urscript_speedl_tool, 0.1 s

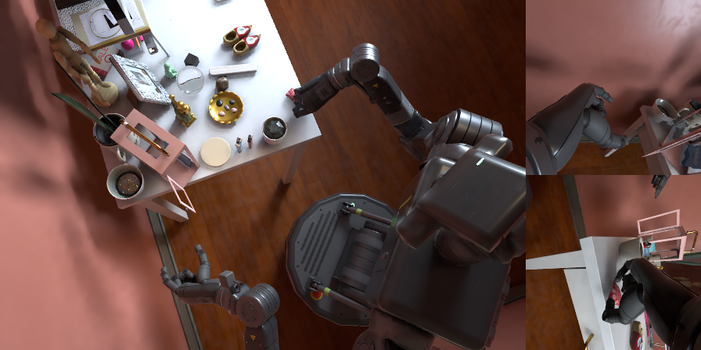R 114 995 437, -41 85 34, -63 0 -77, 22, tips 17 21 107, 17 72 108, 6 44 65, -10 42 58, -21 41 53. L -186 893 -11, -45 55 70, 84 0 54, 52, tips 15 -1 124, 15 -92 125, 6 -44 74, -10 -40 66, -21 -39 59. Camera 1005, 0 98 21, 100 0 0

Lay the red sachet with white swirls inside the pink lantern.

speedl(in_tool([-0.080, 0.036, -0.111, -0.04, 0.00, -0.07]), a=5) # right
rq_move(205) # right
set_thumb([0.000, 0.000, 0.000]) # right
set_index([0.000, 0.000, 0.000]) # right
set_middle([0.000, 0.000, 0.000]) # right
set_ring([0.000, 0.000, 0.000]) # right
set_little([0.000, 0.000, 0.000]) # right
speedl(in_tool([0.000, 0.000, 0.000, 0.00, 0.00, 0.00]), a=5) # left
rq_move(118) # left
set_thumb([0.000, 0.000, 0.000]) # left
set_index([0.000, 0.000, 0.000]) # left
set_middle([0.000, 0.000, 0.000]) # left
set_ring([0.000, 0.000, 0.000]) # left
set_little([0.000, 0.000, 0.000]) # left
